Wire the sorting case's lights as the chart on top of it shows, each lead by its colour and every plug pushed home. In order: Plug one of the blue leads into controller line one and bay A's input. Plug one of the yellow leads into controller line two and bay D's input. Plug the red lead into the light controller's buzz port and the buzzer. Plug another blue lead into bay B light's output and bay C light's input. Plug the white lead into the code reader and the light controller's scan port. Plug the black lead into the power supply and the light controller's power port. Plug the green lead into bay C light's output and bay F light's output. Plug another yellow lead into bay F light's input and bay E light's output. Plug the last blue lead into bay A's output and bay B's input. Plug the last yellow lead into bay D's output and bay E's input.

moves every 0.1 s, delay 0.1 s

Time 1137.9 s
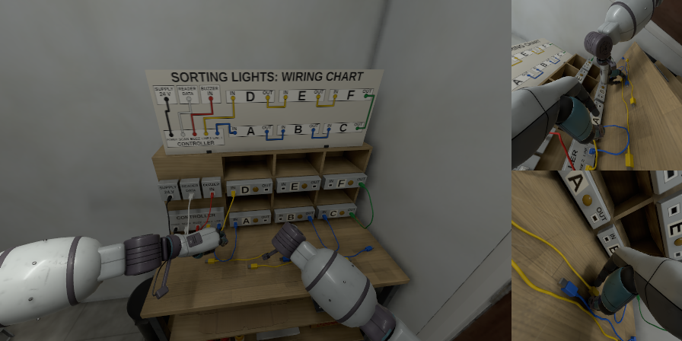C530 R549674382547588506495496600012t521535653i523581655m509554593e603648272 L469645362516582555413538468011t522464653i524420655m509445593e344579266 E500529

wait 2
R500501500
R499502500
hold
Rt502499500
hold
Rt503499500i500501500
Rt502501500i500497500
Rt502505500i501494500
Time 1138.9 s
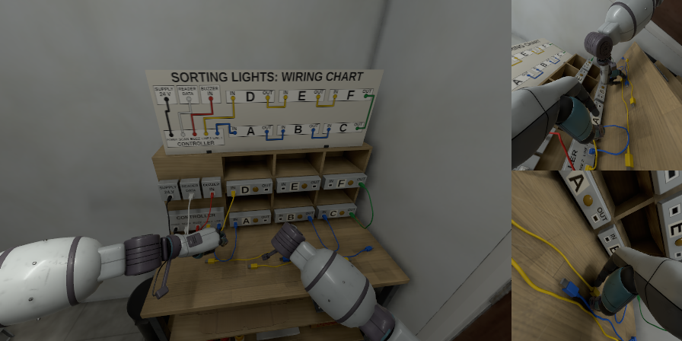C530 R548674382547588506495496600012t520535653i523581655m509554593e603648272 L469645362516582555413538468011t522464653i524420655m509445593e343579267 E500529

hold
Ri501493499
Rt501504500i501493499
Rt501504500i501494500
